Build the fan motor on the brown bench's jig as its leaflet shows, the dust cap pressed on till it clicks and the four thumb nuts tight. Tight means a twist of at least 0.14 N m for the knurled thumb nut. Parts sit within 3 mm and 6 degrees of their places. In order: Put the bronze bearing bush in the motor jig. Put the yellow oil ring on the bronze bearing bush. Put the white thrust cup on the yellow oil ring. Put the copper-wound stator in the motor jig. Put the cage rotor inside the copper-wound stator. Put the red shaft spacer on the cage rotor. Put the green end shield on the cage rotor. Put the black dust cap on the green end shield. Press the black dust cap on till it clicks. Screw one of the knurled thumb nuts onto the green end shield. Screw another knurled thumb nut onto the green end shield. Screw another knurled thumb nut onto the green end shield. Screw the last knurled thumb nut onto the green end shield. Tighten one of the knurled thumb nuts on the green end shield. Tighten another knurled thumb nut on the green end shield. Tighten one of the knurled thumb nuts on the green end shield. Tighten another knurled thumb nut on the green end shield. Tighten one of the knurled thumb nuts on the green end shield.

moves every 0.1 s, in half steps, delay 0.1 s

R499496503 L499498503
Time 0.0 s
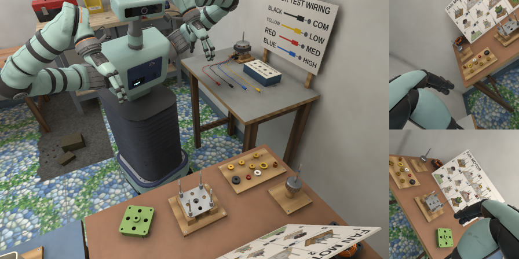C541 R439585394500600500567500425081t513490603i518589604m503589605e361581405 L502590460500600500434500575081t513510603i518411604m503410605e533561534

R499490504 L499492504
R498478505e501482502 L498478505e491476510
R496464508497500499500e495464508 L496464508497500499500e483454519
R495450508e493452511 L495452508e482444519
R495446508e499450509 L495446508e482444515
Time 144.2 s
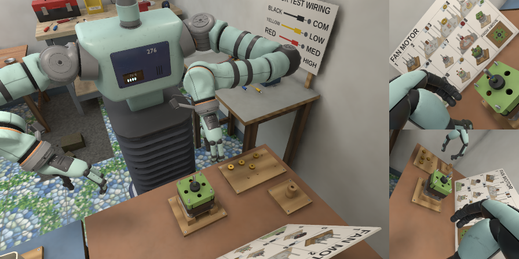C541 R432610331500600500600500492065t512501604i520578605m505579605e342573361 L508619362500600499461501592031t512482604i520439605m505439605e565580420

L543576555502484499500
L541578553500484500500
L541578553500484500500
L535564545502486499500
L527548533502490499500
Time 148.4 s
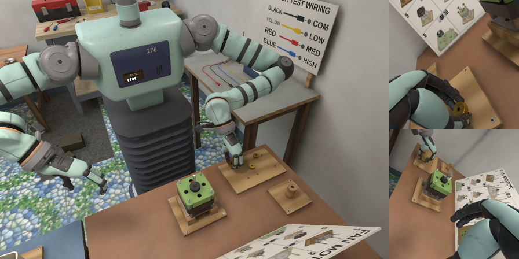C541 R432610331500600500600500492065t512501604i520578605m505579605e342573361 L524653382500600500443500582015t513475604i520448605m506449605e572599445

L501480502
hold
hold
hold
L496474495
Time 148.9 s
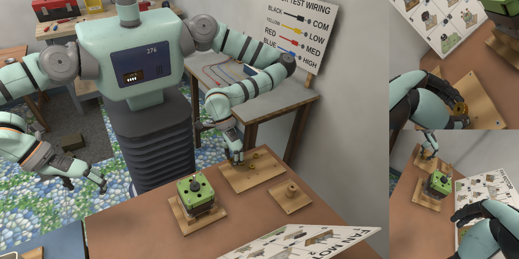C541 R432610331500600500600500492065t512501604i520578605m505579605e342573361 L524649382500600500443500582015t513475604i520448605m506449605e572596443

L492452484500498500500
L480446463500496500500
L468448441500494500500
L464448430500492500500
L463448428500494500500m499504498
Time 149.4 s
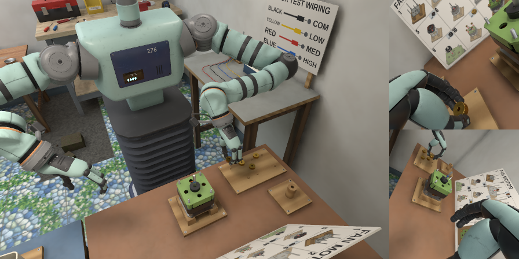C541 R432610331500600500600500492065t512501604i520578605m505579605e342573361 L520639373500600500440500580015t513475604i520448605m506449605e569592433

L463448428500494500500t501491498i499505499m499505498
L464452430500492500500t501490498i499506499
L463462428497494499500i499506498m500505498
L462474429497494499500
L469494443498494501500
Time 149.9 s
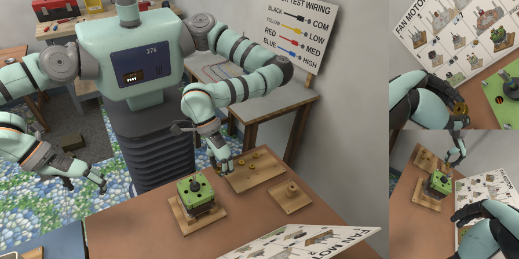C541 R432610330500600500600500492065t512501604i520578605m505579605e342573361 L510626352500600501435500576014t513475604i520448606m505449605e557585412

L479510461
R501496504 L491510482
hold
hold
hold
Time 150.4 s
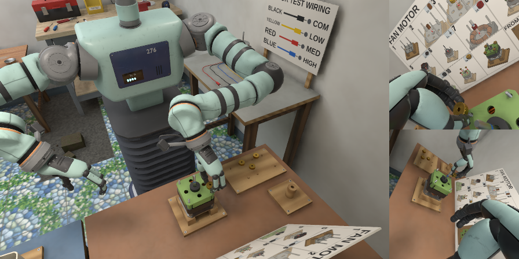C541 R432610330500600500600500492065t512501604i520578605m505579605e342573361 L505627342500600500433500574014t513475604i520448605m505449605e549585405

L503506501
L502516499
L503520501
L501518504
hold
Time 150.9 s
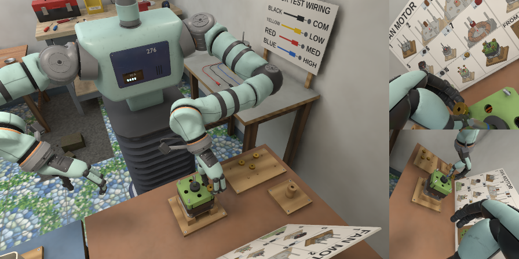C541 R432610330500600500600500492065t512501604i520578605m505579605e342573361 L505631342500600500433500574014t513475604i520448605m505449605e549588406

L501500502
Lt500491497i500504499m500503498
Lt500492498i500503499m500503499
Lt501491497i499504499
L501498502500504500500t501490497m500504498
L498500501500516500500t501489497i499505499m500505498
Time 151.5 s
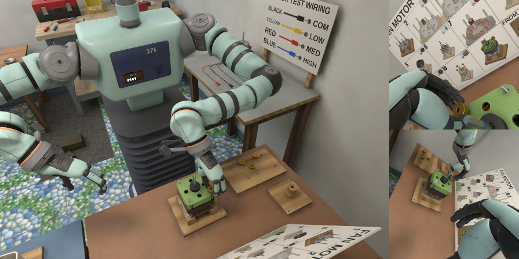C541 R432610331500600500600500492065t512501604i520578605m505579605e342573361 L505632342500600500433500574014t512475604i520449605m505449605e549589406

L498500501500544500500
L501500502500570500500
L501500502499586503500
L501500502499596503500
L501500502500598500500
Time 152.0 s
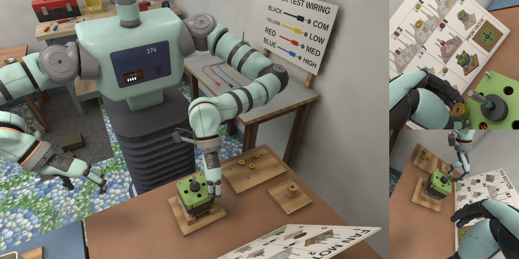C541 R432610331500600500600500492065t512501604i520578605m505579605e342573361 L505632342500600501484499599014t512475604i520449605m505449605e556592414

L501500502500598500500
L501500502499598503500
L501500502499598503500
L501498502499598503500
L501498502501596502500
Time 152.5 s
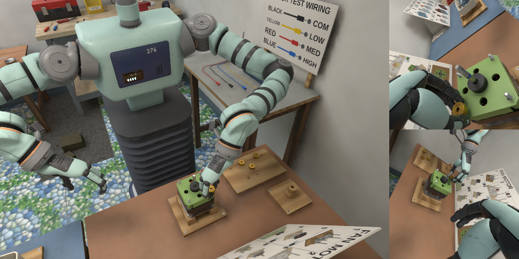C541 R432610331500600500600500492065t512501604i520578605m505579605e342573361 L505632342500600501570499571014t513475604i520449606m505449605e562591420

L501498502500596500500
L501500502500598500500
L501498502500600500500
L501498502500598500500
L501498502500598500500
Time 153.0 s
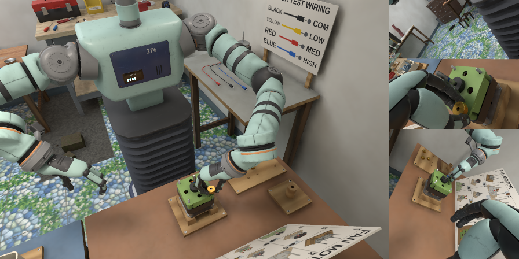C541 R432610330500600500600500492065t512501604i520578605m505579605e342573361 L504632342500600500599500486014t513475604i520448606m505449605e550590407

L501498502500592500500
L501498502500556500500
L501496502499520498500i499507498
Lt500494498m500503499
L502498506t500495499i499507498
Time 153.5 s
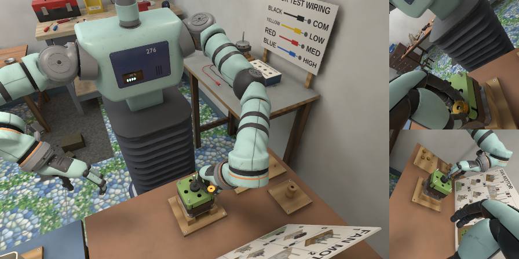C541 R432610330500600500600500492065t512501604i520578605m505579605e342573361 L504632342500600500578500438011t513472604i520448606m505451604e535586396

Lt500494499
Lt500492498i499507498
Lt500493498i499506498
L501498504500498500500t500498499i500502499m500501499
L501498504500496500500t500501500i500499500m500499500
L501496504500490500500t500502500i500498500m500498500
